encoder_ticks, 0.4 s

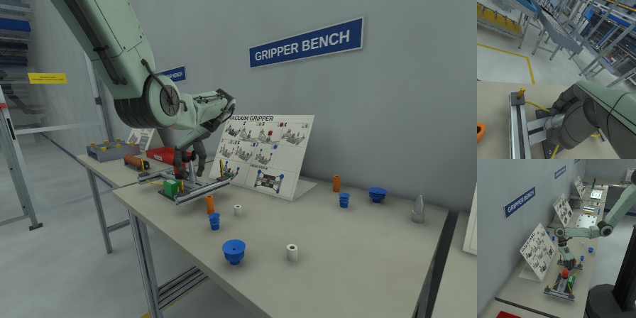R joints 3 22 72 36 -105 -104, 555 84 949, 0 0 -100, -29 96 0, 26, tips 19 33 149, 31 77 150, 8 78 150, -13 49 79. Torso joints 841. Base. Camera -126 -319 1193, 92 31 -26, 30 -95 -7
2083,2298,2867,2457,851,865,26,19,33,149,31,77,150,8,78,150,-13,49,79,841,0,0,2048

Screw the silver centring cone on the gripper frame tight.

2087,2279,2900,2461,872,917,5,21,45,146,30,69,149,8,72,148,-13,49,78,840,0,0,2048
